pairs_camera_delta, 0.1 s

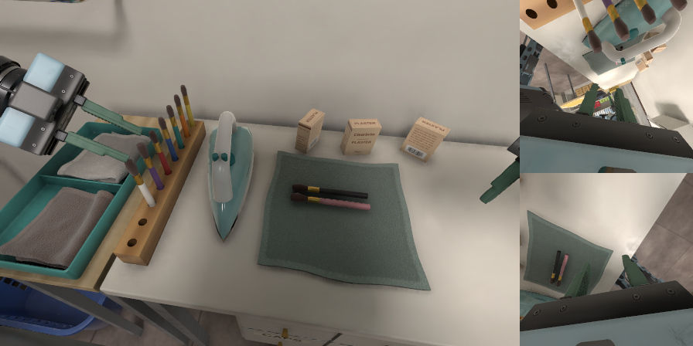R 327 50 317, 0 66 75, 49 65 -57, 56. L -187 -43 354, 81 40 43, 39 -91 12, 31. Base. Head 9 49. Camera 1282, 0 -66 -75

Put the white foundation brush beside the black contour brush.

R: position x=+0 y=+0 z=+0 | L: position x=-27 y=-2 z=+7 rotation rx=-6.5 ry=-3.2 rz=-5.2 | head pan=+0.2 tilt=+0.0
